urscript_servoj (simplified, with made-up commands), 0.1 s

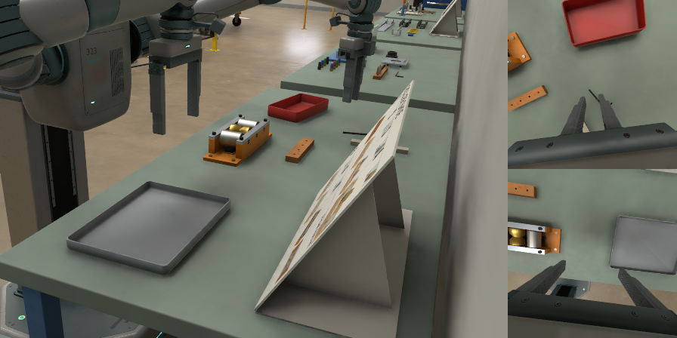R joints 115 48 -90 121 -66 97 -105, 473 -223 140, 0 0 -100, 0 -100 0, 128. L joints 119 29 -124 66 -59 85 12, 731 291 107, -1 0 -100, 27 96 0, 32. Torso joints 545. Base. Camera 986 -1111 467, -33 86 -39, 93 38 5
right: servoj([2.0129, 0.8346, -1.5660, 2.1105, -1.1449, 1.6993, -1.8366])
right: rq_move(0)
left: servoj([2.0791, 0.5079, -2.1611, 1.1537, -1.0369, 1.4814, 0.2091])
left: rq_move(192)
set_torso([0.545])
set_base([0.000, 0.000, 0.0000])

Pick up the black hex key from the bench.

right: servoj([2.0148, 0.8343, -1.5648, 2.1087, -1.1423, 1.7010, -1.8373])
left: servoj([2.0387, 0.4668, -2.1972, 1.0856, -1.0190, 1.4404, 0.5983])
set_torso([0.544])
